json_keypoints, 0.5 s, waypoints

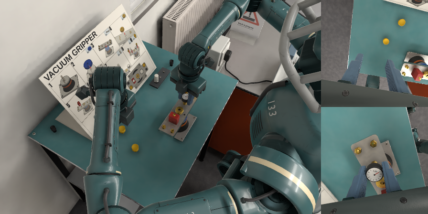R 382 -17 114, 0 0 -100, -100 8 0, 29. L 434 251 221, 0 0 -100, 9 -100 0, 44. Base. Camera 121 498 892, 33 -46 -82, -81 -59 1
{"right": {"points": [382.5, -16.8, 234.2, 406.3, -19.1, 114.1, 357.8, -15.3, 114.3]}, "left": {"points": [434.1, 250.9, 340.8, 436.9, 219.2, 220.8, 431.2, 282.7, 220.8]}, "base": [0.0, 0.0, 0.000]}

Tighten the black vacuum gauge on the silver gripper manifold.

{"right": {"points": [383.0, -17.7, 234.2, 415.0, -20.2, 114.3, 351.8, -14.6, 114.1]}, "left": {"points": [434.3, 250.8, 340.4, 437.0, 219.0, 220.4, 431.3, 282.5, 220.4]}}
